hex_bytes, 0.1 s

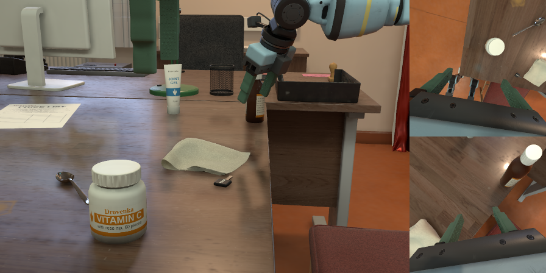R 112 183 1035, -27 90 35, 70 -7 71, 67. L -47 46 491, 0 100 0, 11 0 99, 110. Camera 283, 0 26 96, 100 -1 0

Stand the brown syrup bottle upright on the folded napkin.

8648D28197CD8908995D6800800800800800800000
